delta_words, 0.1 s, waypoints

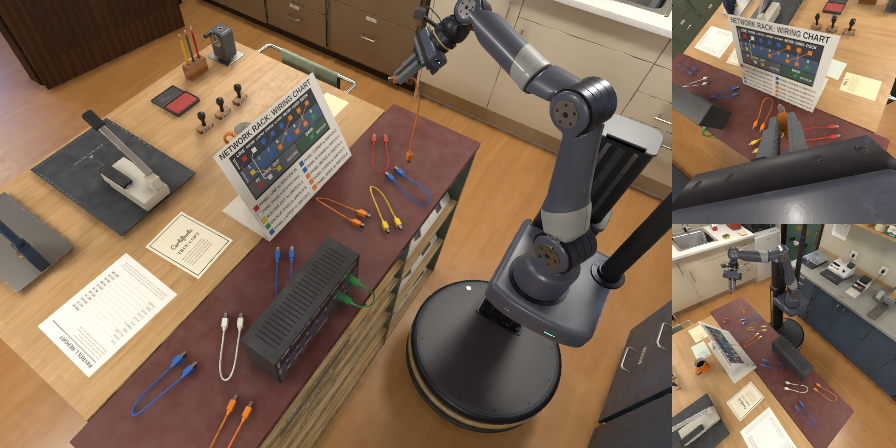R 169 749 995, -67 74 -6, -9 0 100, 13. Base. Camera 2005, 0 82 58, 100 0 0

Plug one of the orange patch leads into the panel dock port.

R near 1 close 13 B581528501
